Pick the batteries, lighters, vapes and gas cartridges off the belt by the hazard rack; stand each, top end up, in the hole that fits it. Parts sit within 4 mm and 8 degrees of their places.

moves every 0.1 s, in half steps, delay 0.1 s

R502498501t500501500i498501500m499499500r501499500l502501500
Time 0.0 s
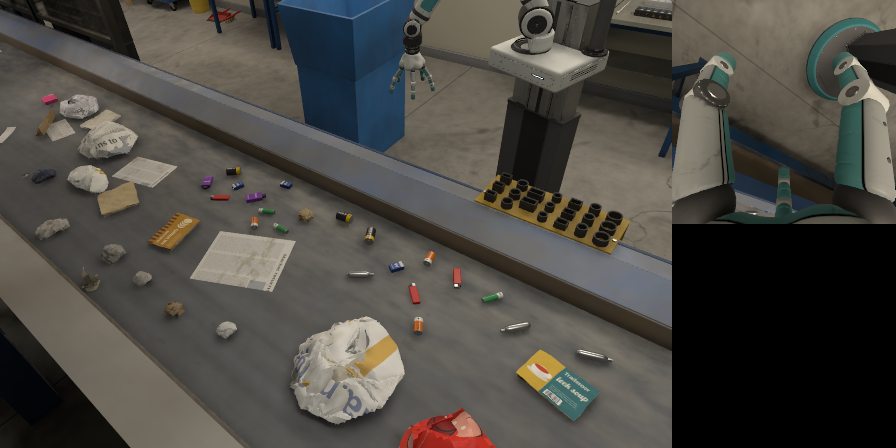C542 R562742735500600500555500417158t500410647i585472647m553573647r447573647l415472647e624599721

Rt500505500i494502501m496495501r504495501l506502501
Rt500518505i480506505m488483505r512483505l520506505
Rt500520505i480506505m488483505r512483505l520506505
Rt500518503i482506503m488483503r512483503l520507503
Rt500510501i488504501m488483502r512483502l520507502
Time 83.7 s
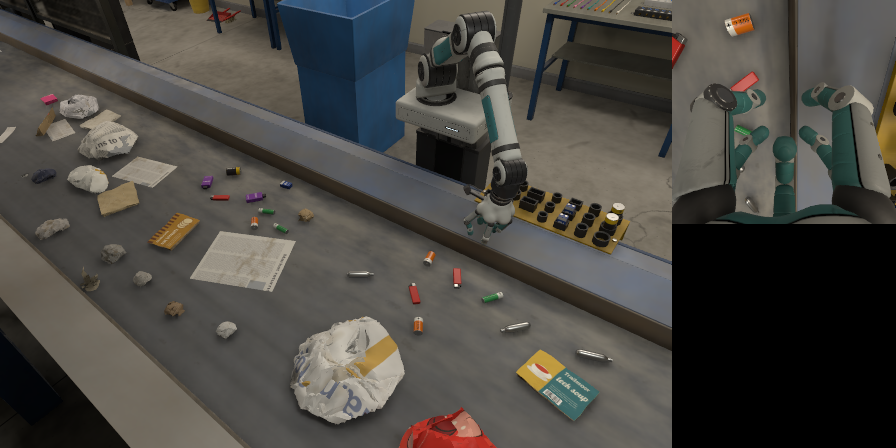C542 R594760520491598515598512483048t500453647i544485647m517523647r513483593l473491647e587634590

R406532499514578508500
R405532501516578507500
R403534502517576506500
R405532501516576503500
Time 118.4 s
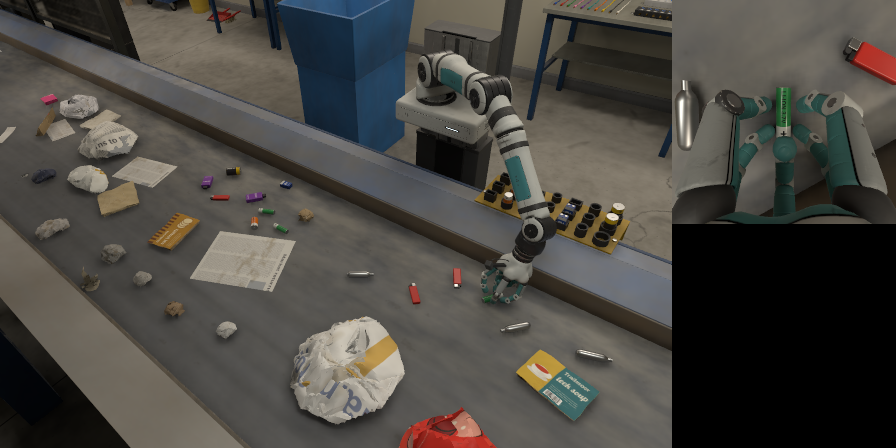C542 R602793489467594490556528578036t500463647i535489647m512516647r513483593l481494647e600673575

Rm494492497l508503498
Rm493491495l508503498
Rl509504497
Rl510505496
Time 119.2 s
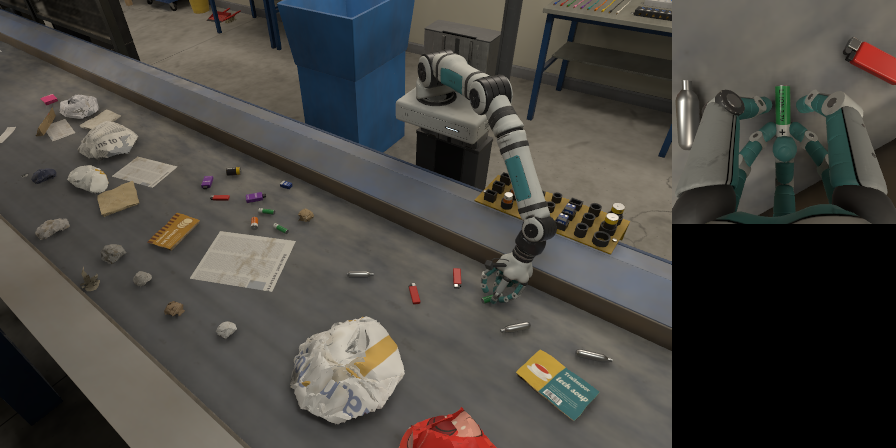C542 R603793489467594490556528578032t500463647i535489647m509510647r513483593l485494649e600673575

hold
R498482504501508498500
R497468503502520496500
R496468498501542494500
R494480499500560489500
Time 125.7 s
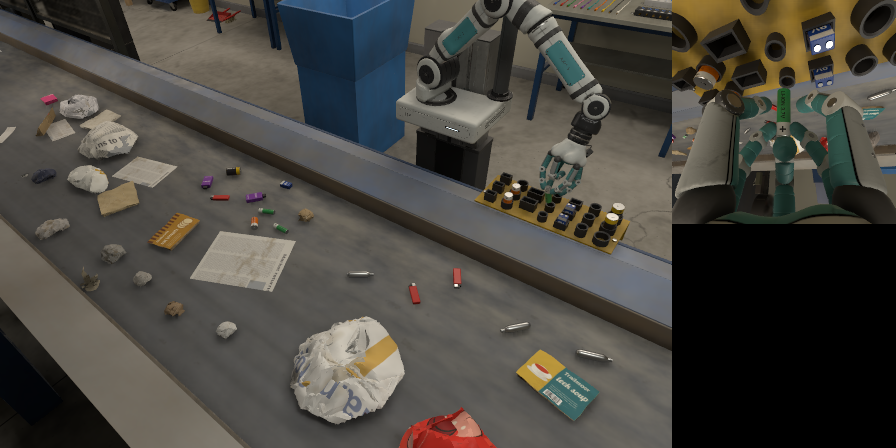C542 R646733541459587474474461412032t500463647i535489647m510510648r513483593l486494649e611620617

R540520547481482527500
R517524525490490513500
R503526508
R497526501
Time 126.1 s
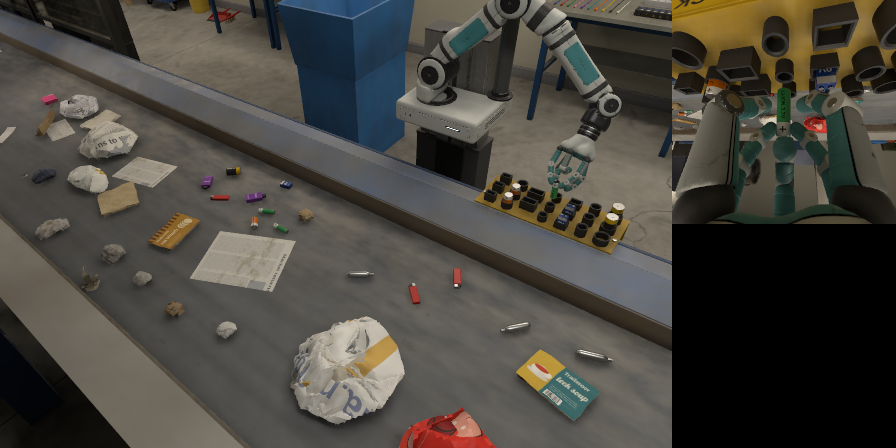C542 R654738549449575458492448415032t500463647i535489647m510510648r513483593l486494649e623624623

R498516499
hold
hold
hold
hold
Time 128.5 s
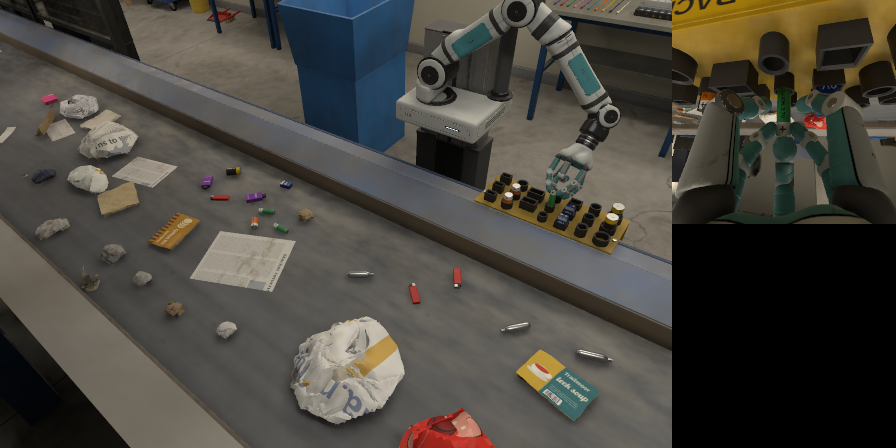C542 R653744549445571455495444417032t500463647i535489647m510510648r513483593l486494649e628629621

R497522501
R497510501
hold
hold
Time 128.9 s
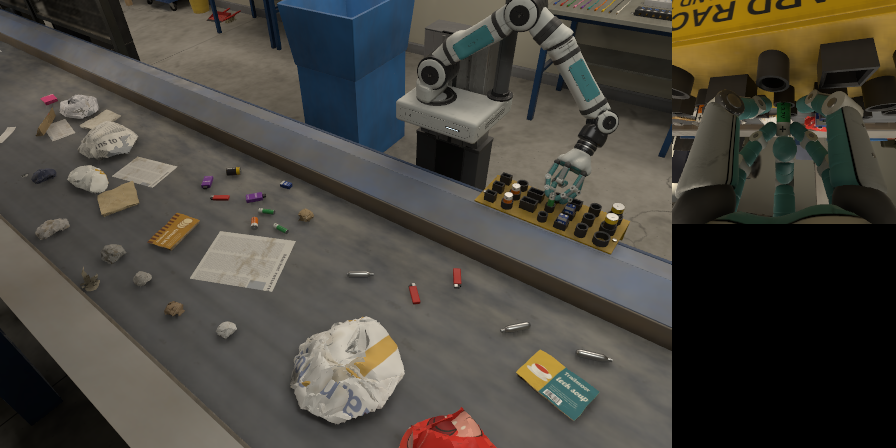C542 R653749549445571456495444417032t500463647i535489647m510510648r513483593l486494649e629631619

hold
Rt500506500i494502500m504505500l494498500
hold
Rm504505500l494498500
Rm503506500l494498500
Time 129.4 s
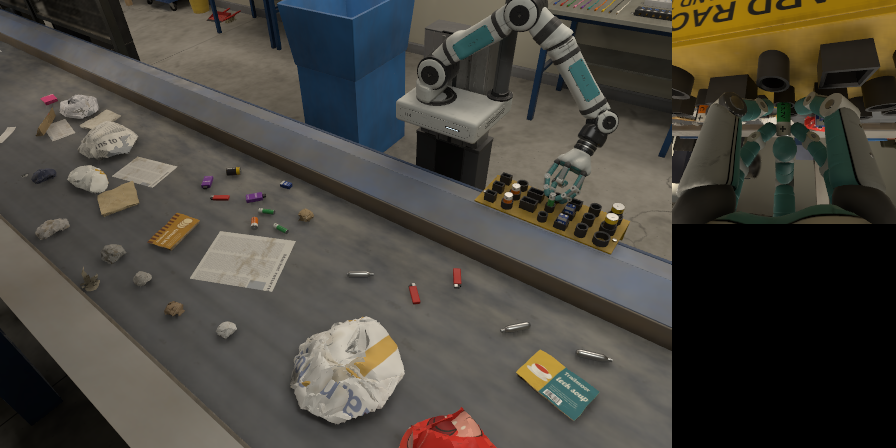C542 R653749549445571456495444417031t500468647i531490647m512513647r513483593l482493648e629631619

Rm503506500l494499500
Rm502505500l496500499
hold
hold
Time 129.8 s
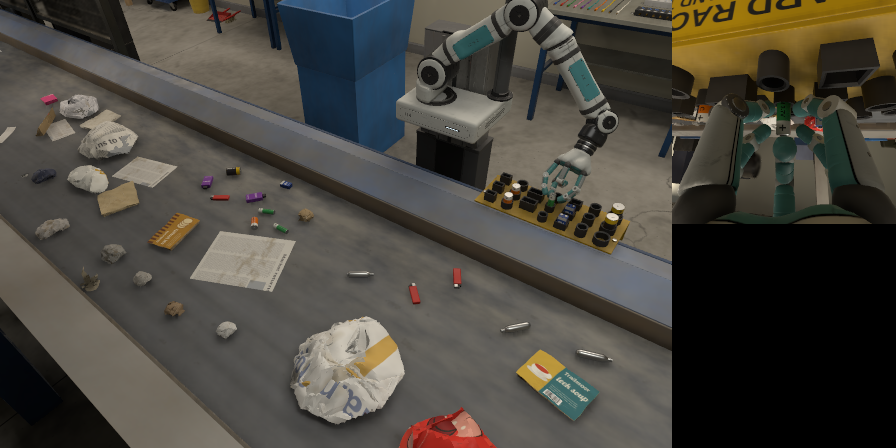C542 R653749549445571456495444417035t500469647i529491647m515520647r513483593l476491648e629631619

Rl499500499
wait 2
R497474501
R497450501m500501499
R496436500501500498500
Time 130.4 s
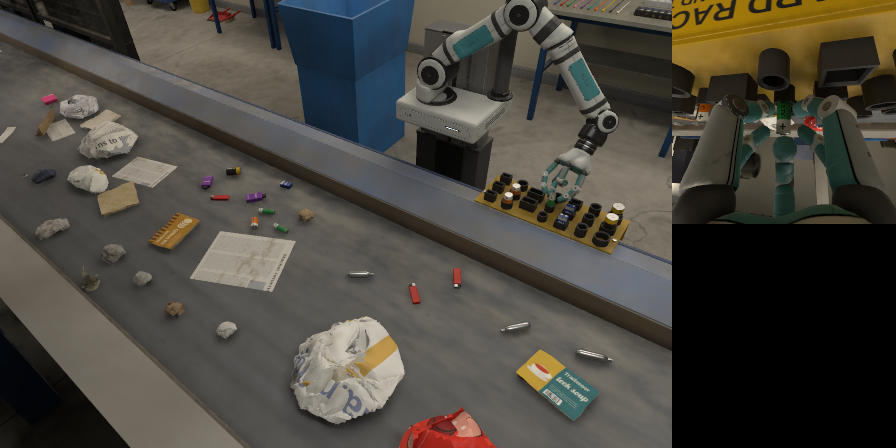C542 R653747549445571455495444417036t500469647i529491647m516521647r513483593l475492647e629630620

R491436496502500496500
R480452486506500492500
R463474475514500484500
R436498453526500472500
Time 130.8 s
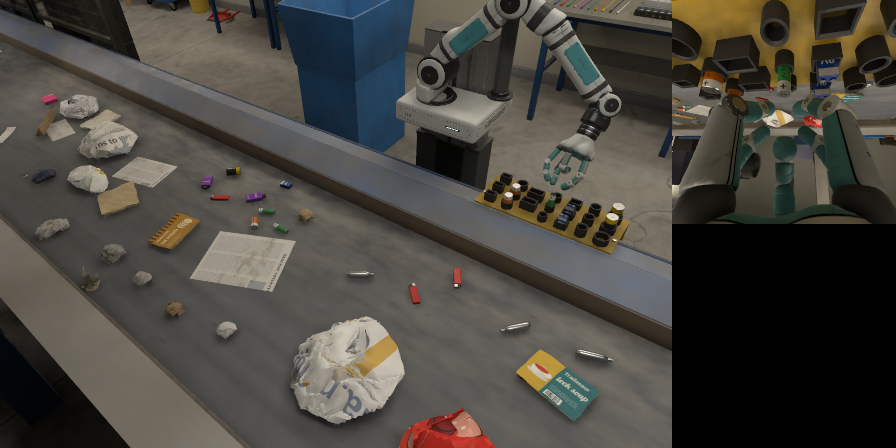C542 R652735548448574457493446416037t500469647i529491647m516522646r513483593l475492647e622623623

R409514439535500461500
R397522438539500454500
R395526446539500454500
R395530455538500456500
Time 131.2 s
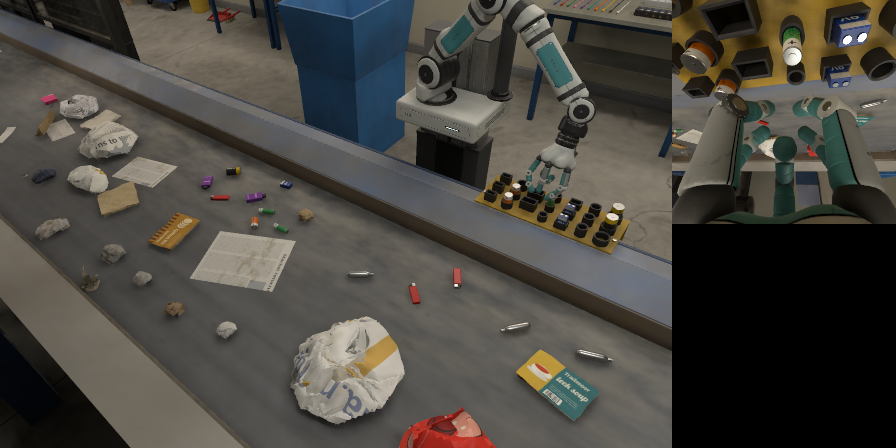C542 R638737538466590473483466407037t500469647i529491647m516522646r513483593l475492647e606617617

R393532460534498458500
R385536468527494469500
R381536472519484478500
R384536480513460486500
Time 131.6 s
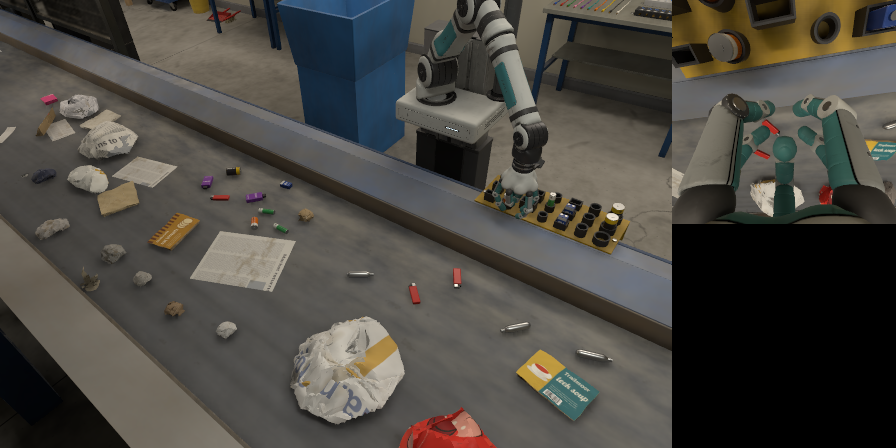C542 R612745528499600501479501402037t500469647i529491647m516522646r513483593l475492647e590620606

R392534486510438492500
R399532489511426494500
R404530489511420496500
R406528490512420499500
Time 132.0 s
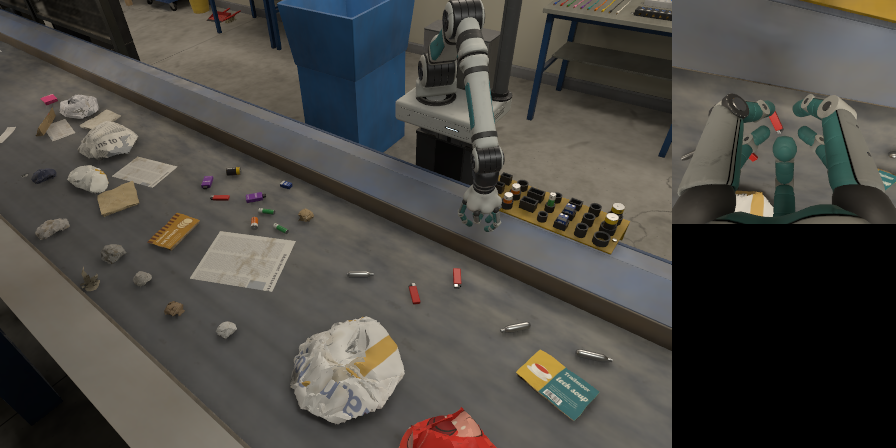C542 R588753524505599512519511403037t500469647i529491647m516522646r513483593l475492647e580627596

R405528492512420499500
R403528491513420501500
R402530493512420503500
R400530492511420505500
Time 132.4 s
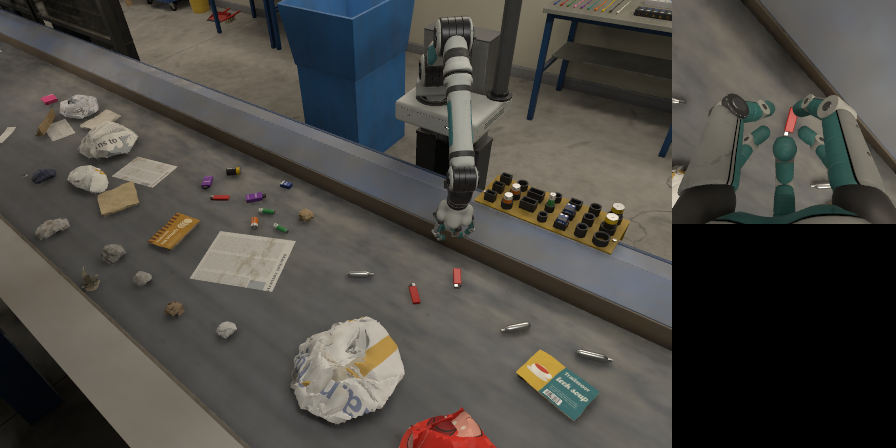C542 R567760522496597522571518432037t500469647i529491647m516522646r513483593l475492647e572635589

R399528491510422507500
R397528490508422510500
R394528491506420511500
R391530492506420511500
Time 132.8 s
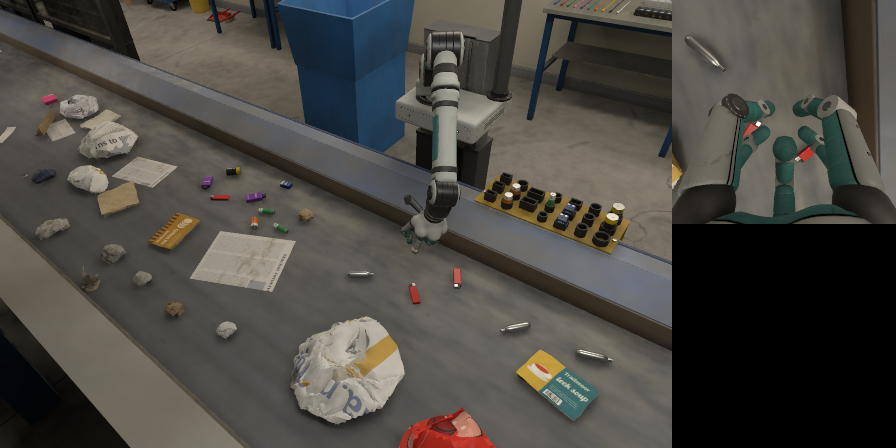C542 R544766519479595523596525484037t500469647i529491647m516522646r513483593l475492647e566642584

R391528494505422513500
R399526496503432512500
R412520495500444509500
R435514499499462506500
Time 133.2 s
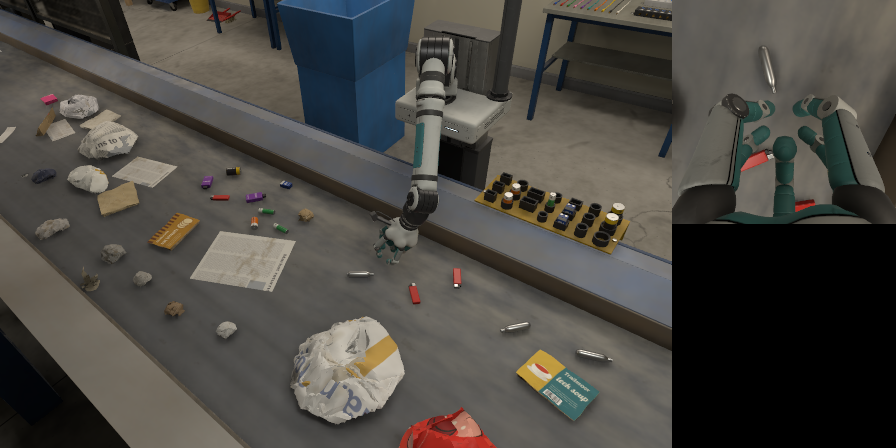C542 R520773517462592511587531538037t500469647i529491647m516522646r513483593l475492647e559645584

R458508501498478505500
R480504500498490504500
R495500502
hold
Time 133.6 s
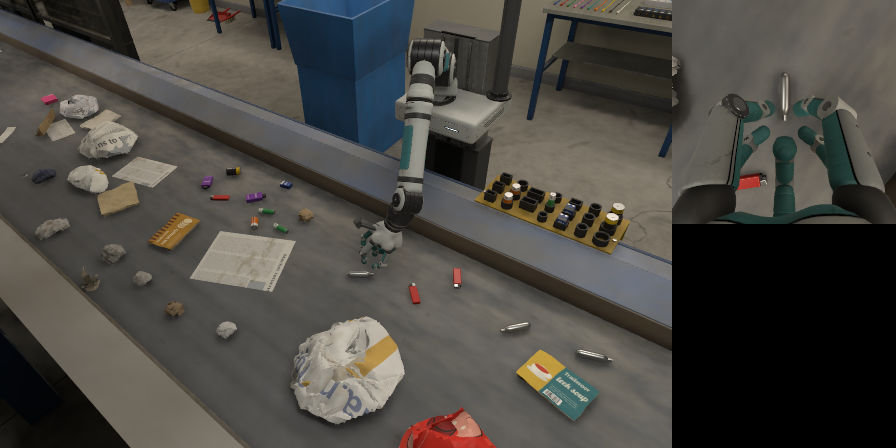C542 R510776517458591503577534554037t500469647i529491647m516522646r513483593l475492647e555646584

hold
hold
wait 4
R503496503
hold
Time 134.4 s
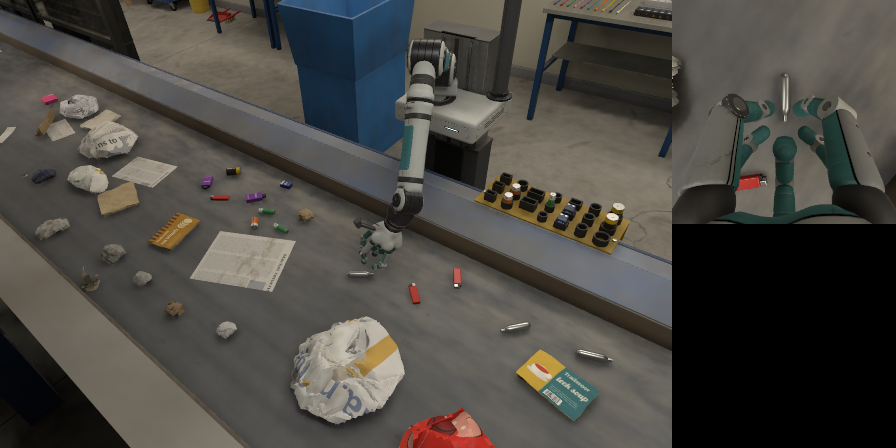C542 R510776517458591503577534554037t500469647i529491647m516522646r513483593l475492647e555646584

hold
hold
R485516504
R471536506
R464552508
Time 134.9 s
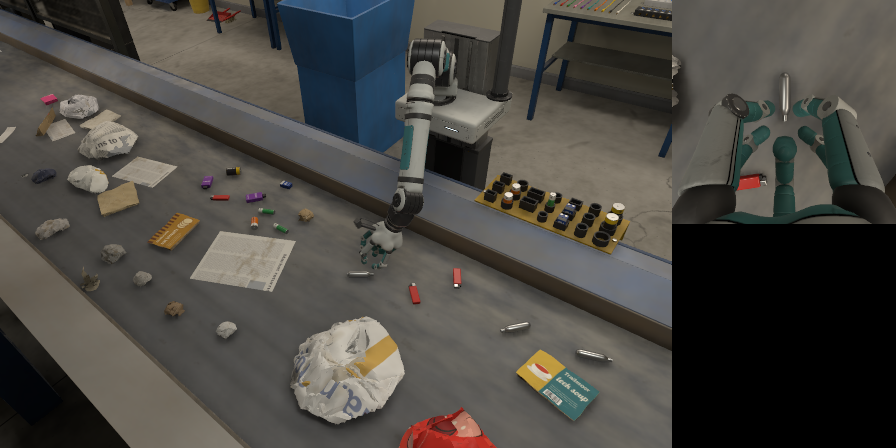C542 R509777517458591503577534554037t500469647i529491647m516522646r513483593l475492647e554647584

R466554507
R480548506
R494536504
R498524504
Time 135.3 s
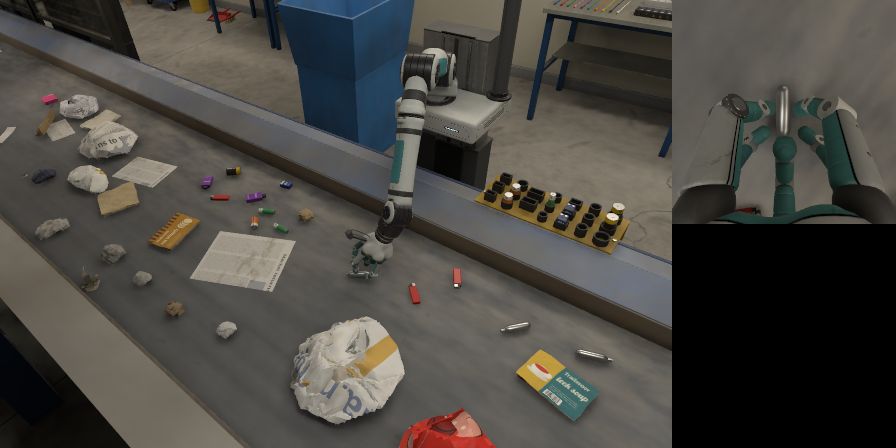C542 R502789518458591503577534554037t500469647i529491647m516522646r513483593l475492647e550656581

R499514502
hold
R501500503
hold
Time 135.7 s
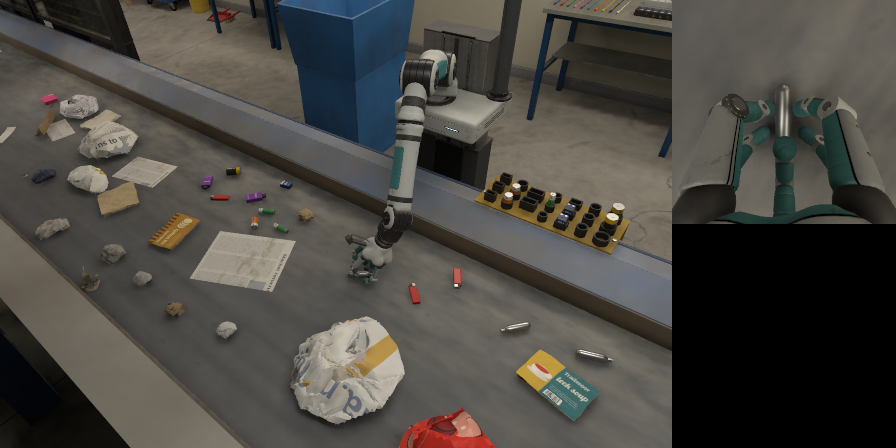C542 R502793518458591503577534554037t500469647i529491647m516522646r513483593l475492647e550659580

hold
Rm499498500l502501500
hold
Rl502501500
Rm499498500l502501500
Rm499498500l502501500
Rm499498500l502501500
Rm498498500l502501500
Rl502501500
Rm498498500l502500500
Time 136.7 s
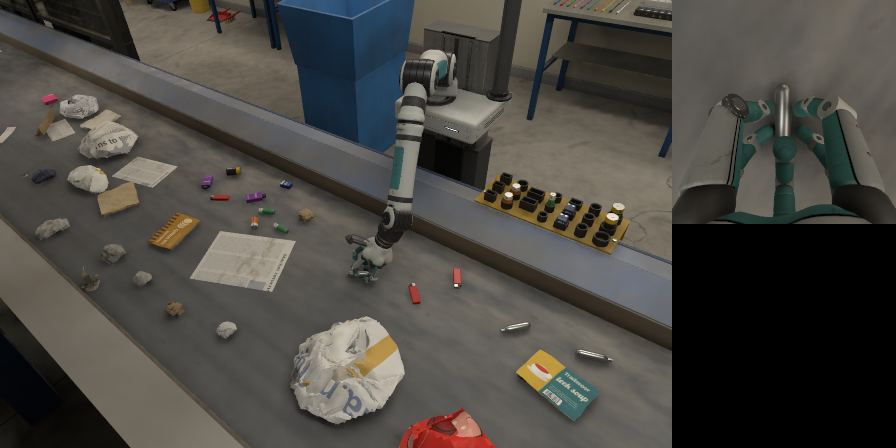C542 R502793518458591503577534554033t500469647i529491647m513518646r513483593l479493647e550659580

Rl502500500
Rm499498500l502500500
Rm499498500l502501500
Rm499498500l502501500
Rm499498500l502501500
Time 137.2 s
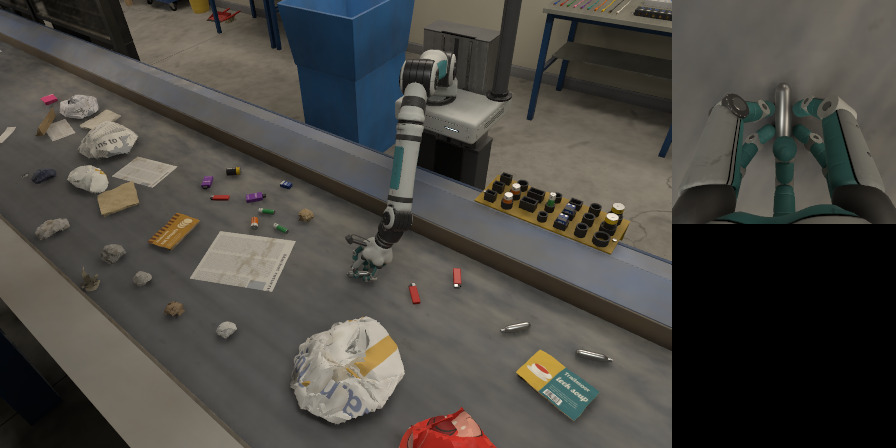C542 R502793518458591503577534554032t500469647i529491647m511516646r513483593l481494647e550659580

Rm498498500l502501500
hold
Rl502501500
Rm498499500
hold
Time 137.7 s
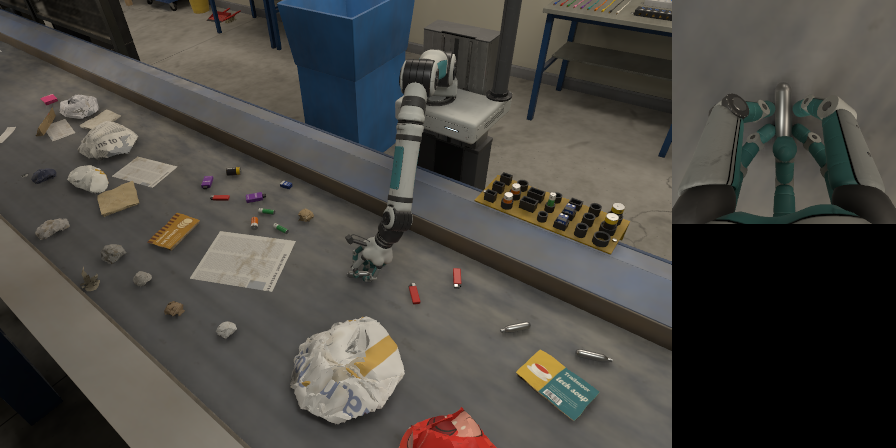C542 R502793518458591503577534554031t500469647i529491647m511514647r513483593l482494648e550658580

Rl502501500
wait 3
R499502502
R498504504
R496492505499500497500
R491476505498500495500
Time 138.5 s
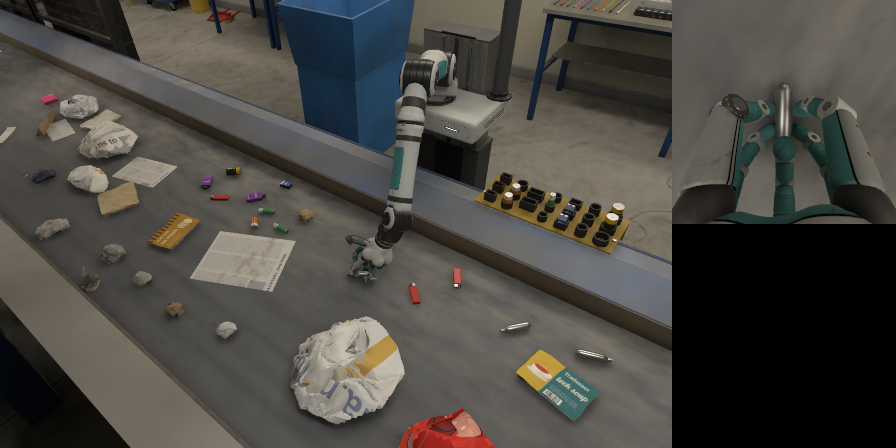C542 R502793517458591503577534554031t500469647i529491647m511515648r513483593l483494648e549659580

R481462502499500493500
R474456504500500489500
R465460504499500488500
R463468505498500490500
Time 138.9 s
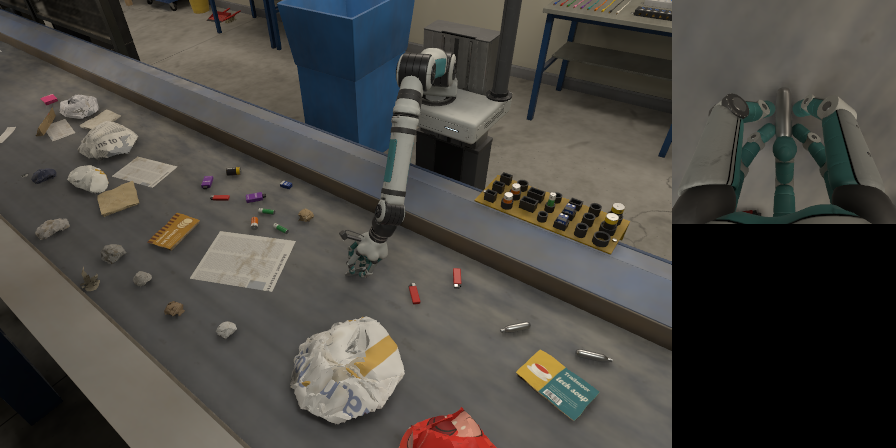C542 R499787518463593502579530554031t500469647i529491647m511515648r513483593l482494649e547654583

R467478505500500491500
R472482503501500494500
R483468503
R494448504
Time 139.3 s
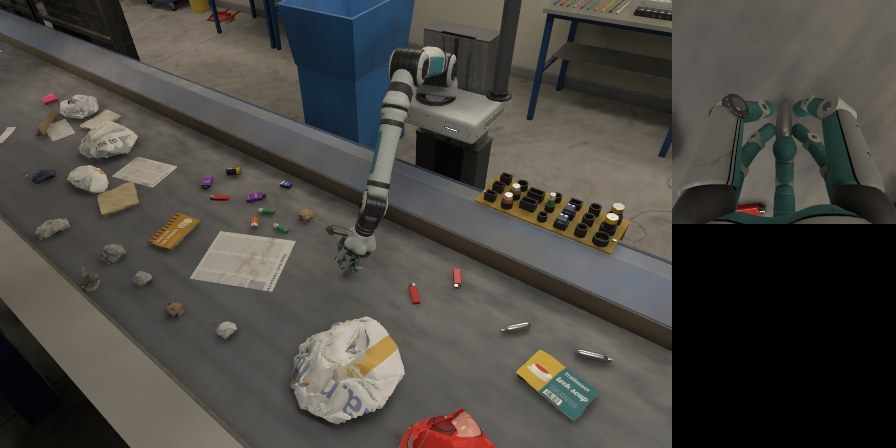C542 R492782518469595502580525554031t500469647i529491647m510515648r513483593l482494649e542652585

R500428504
R500418504
R501426503
R499444502
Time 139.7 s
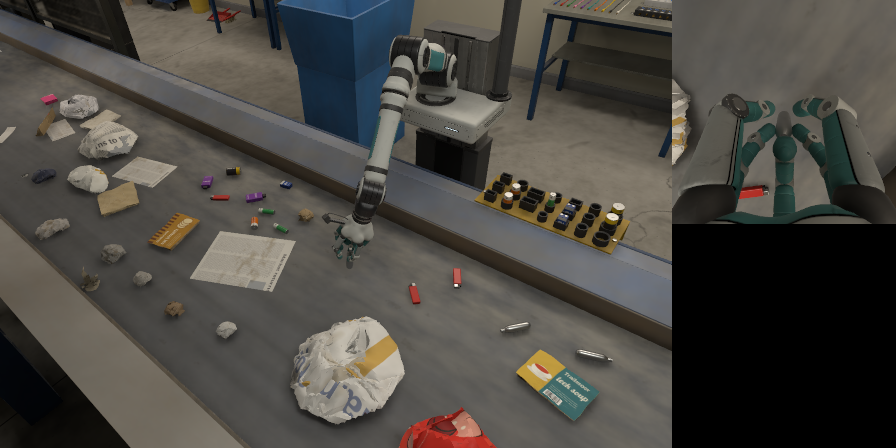C542 R491768519469595501580525554031t500469647i529491647m510515648r513483593l482494649e544644590

R499470502
R498488504
hold
hold
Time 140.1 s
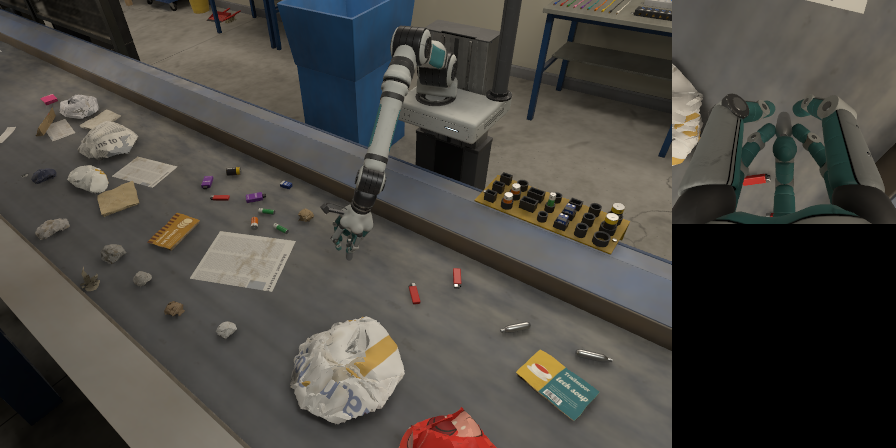C542 R491761518469595502580525554031t500469647i529491647m510515648r513483593l482494649e545640592

R501498503m499498500l502501500
Rm498497499l505502498
hold
hold
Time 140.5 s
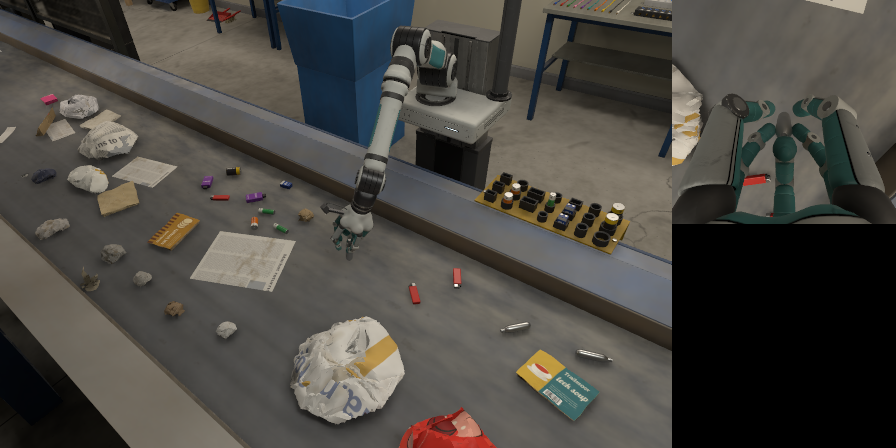C542 R491761518469595502580525554031t500469647i529491647m511515648r513483593l482494649e545640592

hold
Rm497497498l503502498
hold
hold
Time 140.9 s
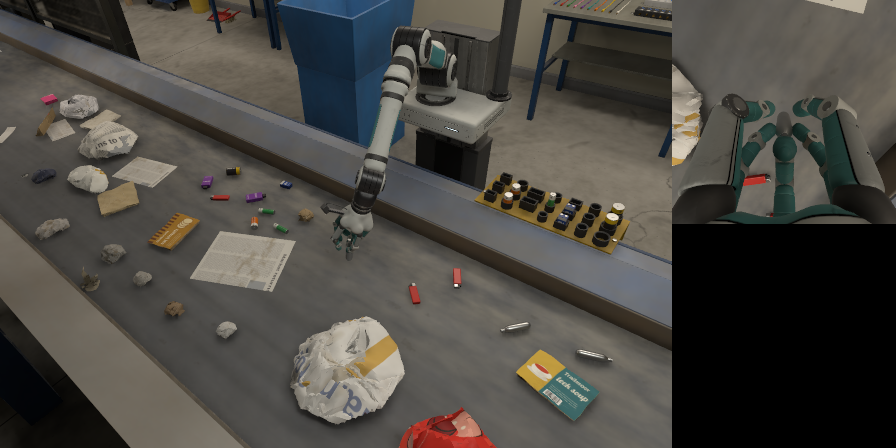C542 R491761518469595502580525554031t500469647i529491647m511514648r513483593l483494648e545640592

hold
R524490500500510496500
R554484498499522493500
R583476496497534488500
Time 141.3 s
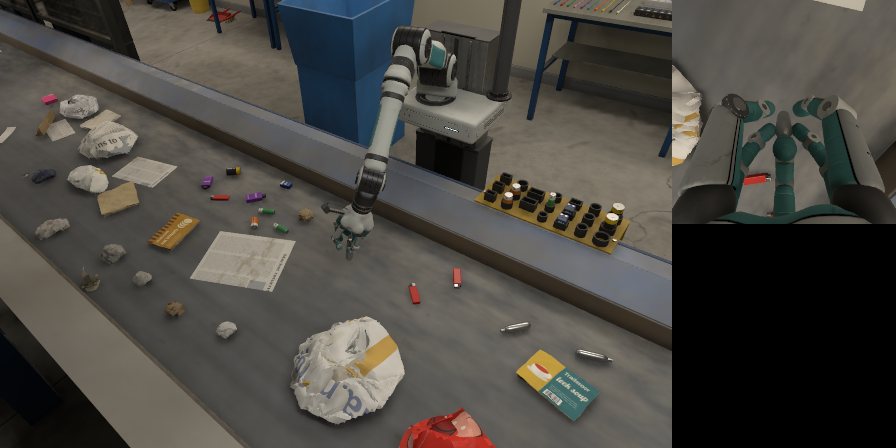C542 R492761519469595502581525553031t500469647i529491647m511514648r513483593l483494648e545639592

R603472496495542482500
R618470496493548481500
R629470497492552479500
R634468499490554478500
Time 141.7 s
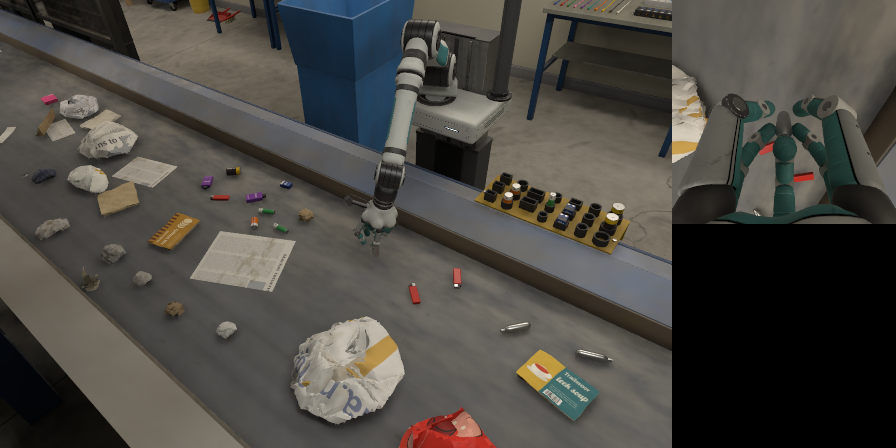C542 R515755517482598506596516524031t500469647i529491647m511514648r513483593l483494648e553635593

R633468501487554481500
R633468503489554486500
R634468504493554490500
R636470505498554495500
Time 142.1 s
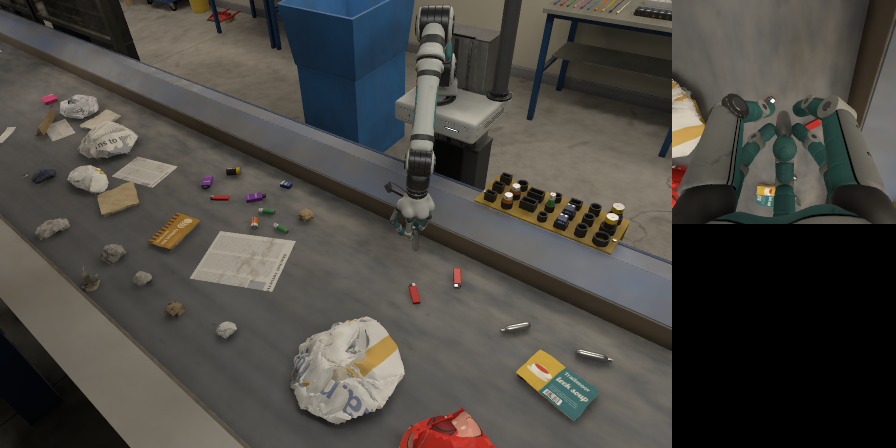C542 R540750516495600502599505489031t500469647i529491647m511514648r513483593l483494648e563627597

R636470505503554499500
R635470507506554501500
R635470508506552501500
R634470510506552501500
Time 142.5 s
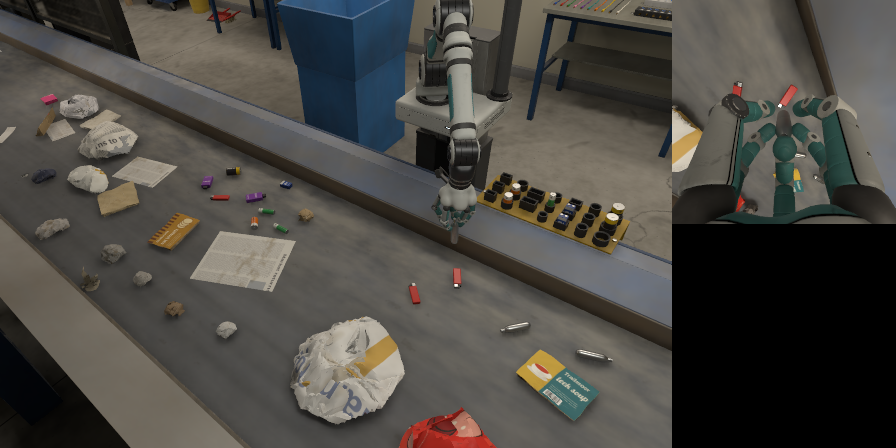C542 R570744517498600503587504450031t500469647i529491647m511514648r513483593l483494648e575623600

R633470512506554501500
R634472515507554499500
R634472515505554498500
R633472517505554498500
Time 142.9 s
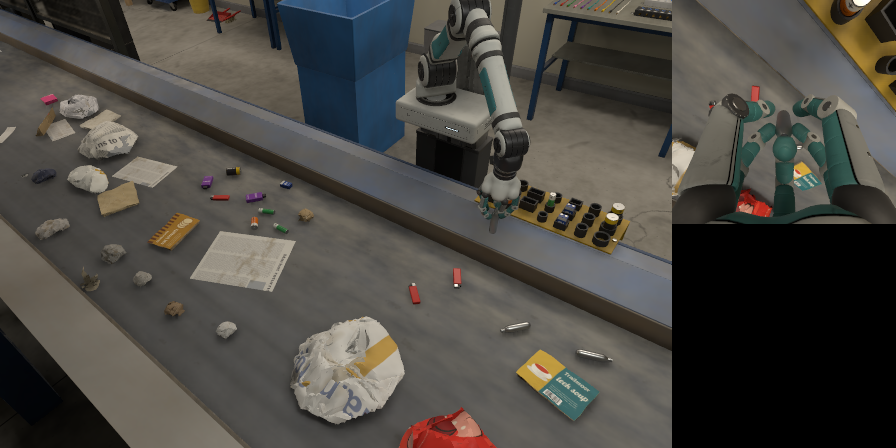C542 R603737519499600509556508418031t500469647i529491647m511514648r513483593l483494648e587624600

R632472518508554497500
R631474520506554496500
R632478523506554496500
R634482524505554494500
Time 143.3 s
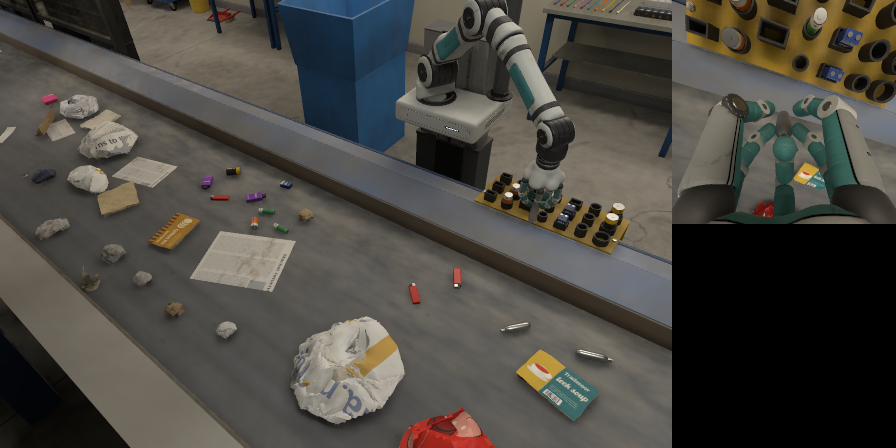C542 R632732522505599513519512403031t500469647i529491647m511514648r513483593l483494648e597626601

R633488525505556494500
R631502526505556494500
R621512524503552493500
R586520519502536495500
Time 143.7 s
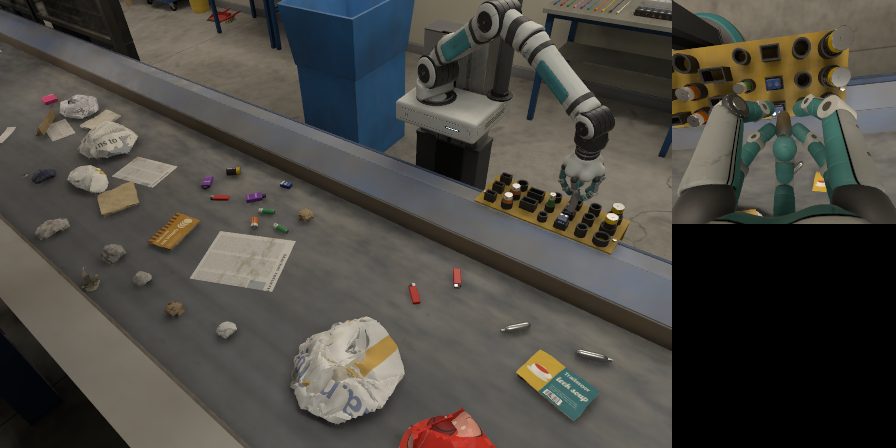C542 R658729527512598514484515403031t500469647i529491647m511514648r513483593l483494648e607629602

R545520512502520496500
R516520503499508497500
R502518501
hold
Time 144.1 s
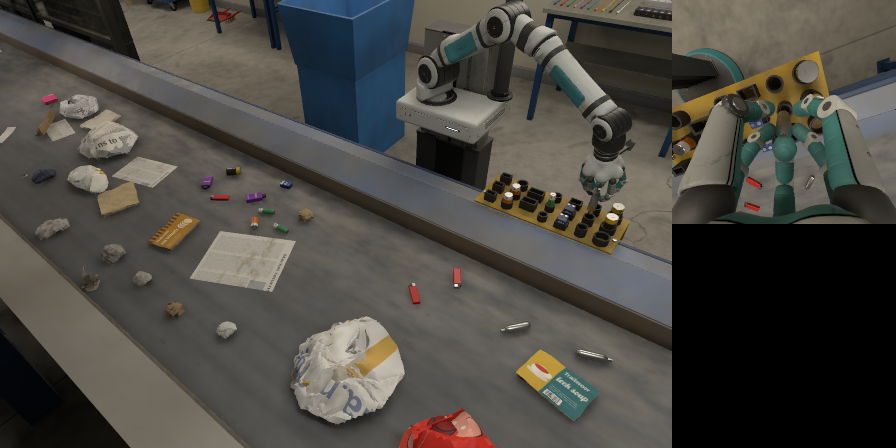C542 R675734530518598512462518409031t500469647i529491647m511514648r513483593l483494648e612633602

R497502501
hold
hold
hold
hold
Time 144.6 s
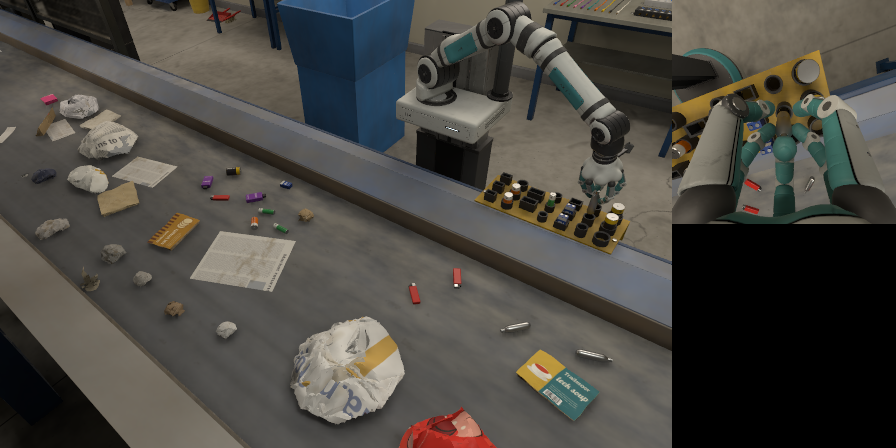C542 R675736529518598511462518409031t500469647i529491647m511514648r513483593l483494648e612633601

hold
R497498503
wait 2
R499498502
hold
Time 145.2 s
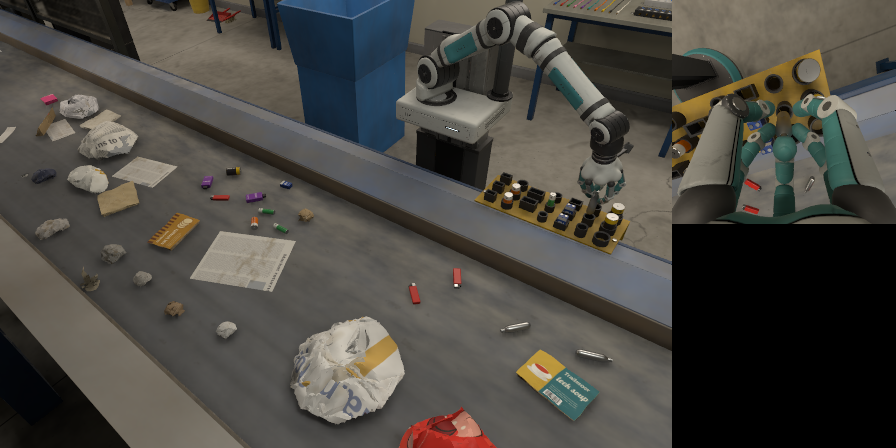C542 R674736529518598511462518409031t500469647i529491647m511514648r513483593l483494648e612633601

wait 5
R497504501
R497510501499500497500
R499510502
R499506502498500499500
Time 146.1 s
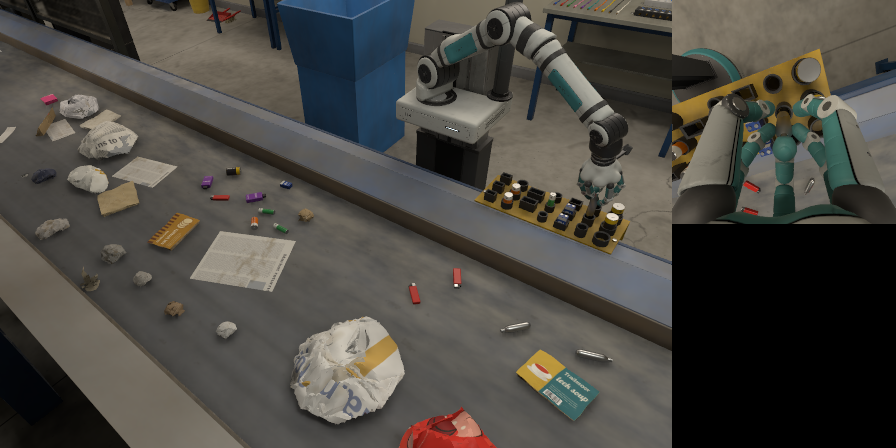C542 R674738529519598511462518409031t500469647i529491647m511514648r513483593l483494648e612633601

R499508502
R498510504
R498516504
R499520502
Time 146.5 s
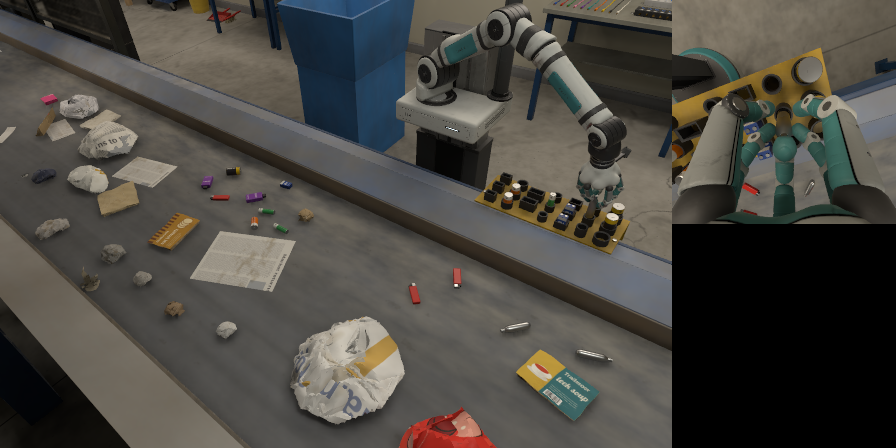C542 R674740529519598511462517409031t500469647i529491647m511514648r513483593l483494648e613634600

R499524502
R497524501
R497518503
R499508502
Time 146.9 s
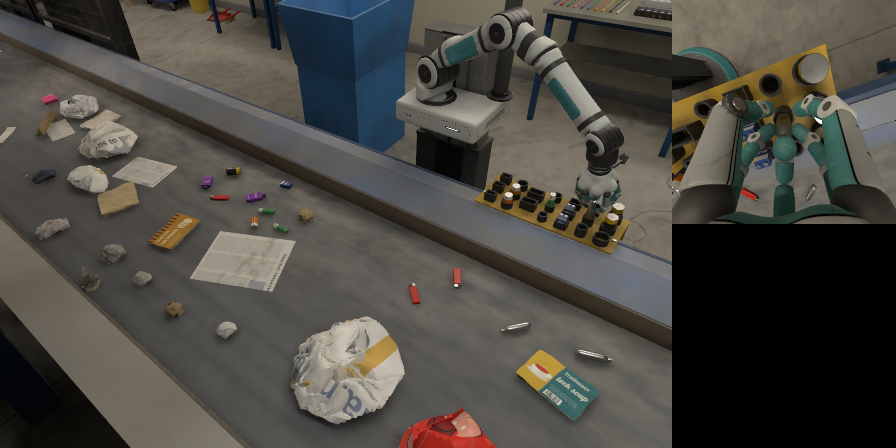C542 R674746529519598511462517409031t500469647i529491647m511514648r513483593l483494648e614636599

hold
R499500502
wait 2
Rt500485500i508497500m504505500l494498500
hold
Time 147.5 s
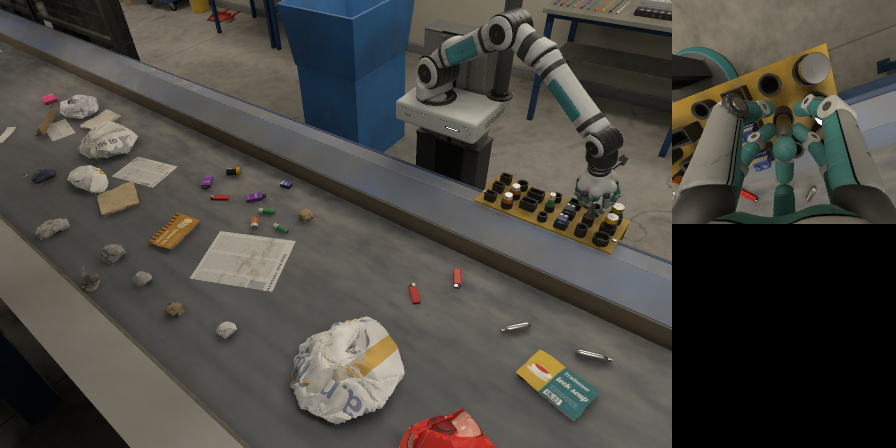C542 R674746529519598511462517409030t500469647i529491647m511514648r513483593l483494648e614637599

Rt500485500i508497500m504505500l494498500
Rt500491499i509497500m503506499l494498499
Ri510497500m503506499l494499499
Ri510497500m503506499l494499499
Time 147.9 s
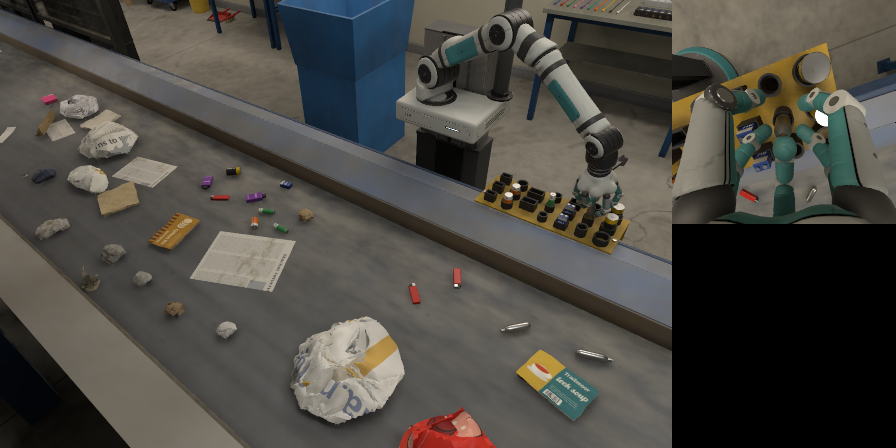C542 R674746529519598511462517409047t500451647i539487647m515519647r513483593l477492647e614637599

Rm505507500l492498500
hold
Rm502503500
hold
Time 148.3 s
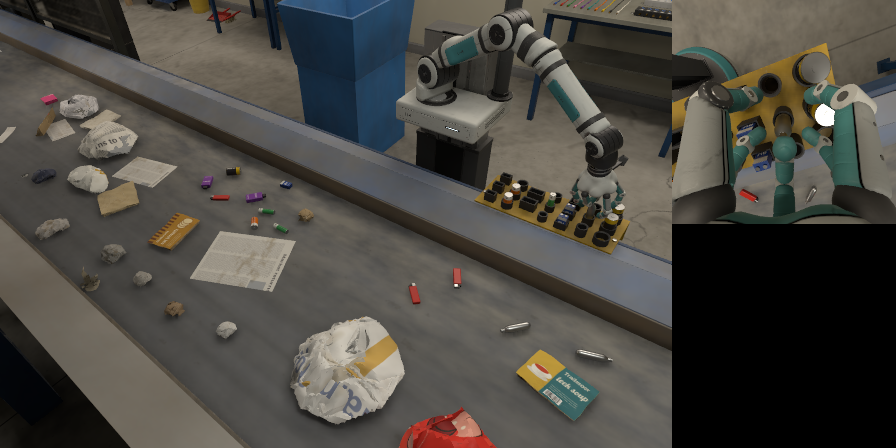C542 R674746529519598511462517409054t500449646i548484647m520527647r513483593l469490647e614637599

hold
R498474504
R498448504
R495434502500502500500
